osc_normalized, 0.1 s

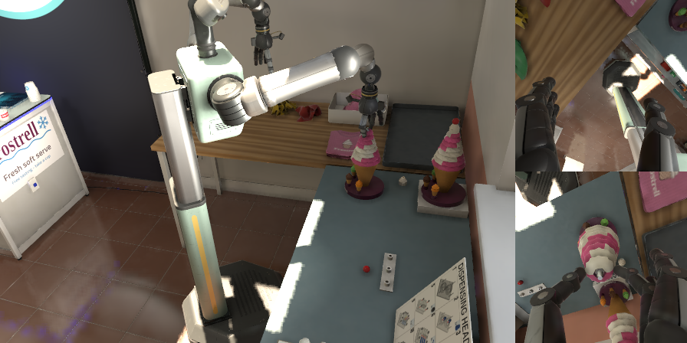R 617 -100 1065, 2 3 -100, 79 61 4, 40, tips 0 -32 144, 23 78 145, 0 26 146, -23 77 145. L 347 322 1244, 0 0 -100, 0 -100 0, 126, tips 0 76 145, 23 -74 147, 0 -74 147, -23 -74 147. Base. Camera -159 -1424 1902, 19 81 -55, 95 -29 -10

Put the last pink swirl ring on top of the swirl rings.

[-0.001, -0.003, 0.008, 0.000, 0.000, 0.000, 0.58, 0.000, -0.031, 0.006, 0.000, 0.000, 0.000, 0.000, 0.031, 0.013, 0.000, 0.000, 0.000, 0.000, 0.000, 0.000, 0.000, 0.000, 0.000, -1.00, 0.000, 0.000, 0.000, 0.000, 0.000, 0.000, 0.000, 0.000, 0.000, 0.000, 0.000, 0.000, 0.000, 0.000, 0.000]
